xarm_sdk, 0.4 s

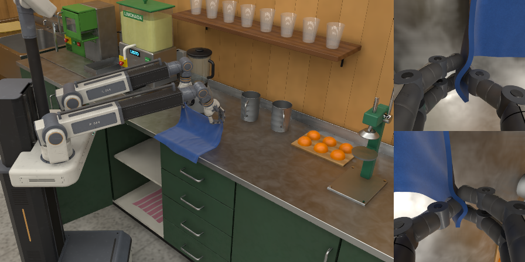R 798 151 1036, 43 32 -85, 61 59 53, 0, tips 0 -6 142, 12 7 145, -12 7 145. L 616 345 1032, -3 4 -100, -72 -70 -1, 0, tips 0 7 146, 12 -4 147, -12 -3 147. Camera 628 -1809 2073, 2 87 -49, 100 -2 1
right.set_servo_cartesian([798.1, 151.4, 1036.3, 147.9, 3.6, 132.0])
right.set_gripper_position(0)
right.move_thumb(0.0, -5.9, 142.1)
right.move_index(11.5, 6.5, 144.8)
right.move_middle(-11.5, 6.8, 145.5)
left.set_servo_cartesian([616.5, 345.0, 1031.8, -179.6, 2.9, -45.9])
left.set_gripper_position(0)
left.move_thumb(0.0, 6.8, 145.6)
left.move_index(11.5, -3.6, 147.4)
left.move_middle(-11.5, -2.7, 147.0)

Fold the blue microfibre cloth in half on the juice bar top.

right.set_servo_cartesian([817.7, 166.0, 1067.5, 140.2, 4.5, 130.5])
right.move_thumb(0.0, 8.2, 134.3)
right.move_index(11.5, -6.3, 138.8)
right.move_middle(-11.5, -7.0, 139.1)
left.set_servo_cartesian([632.7, 358.6, 1061.7, -180.0, 2.5, -45.4])
left.move_thumb(0.0, -16.6, 132.0)
left.move_index(11.5, 16.1, 136.6)
left.move_middle(-11.5, 15.8, 136.9)
